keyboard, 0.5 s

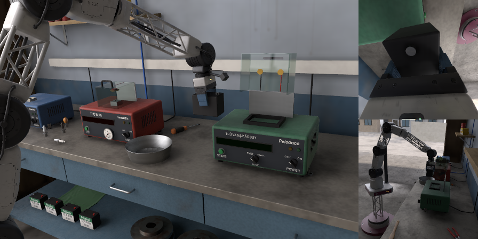R 95 348 1265, 12 99 -7, -52 0 -86, 70. Camera 1466, -2 32 95, 100 7 0

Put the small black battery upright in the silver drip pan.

> a83 f10 w27 x10
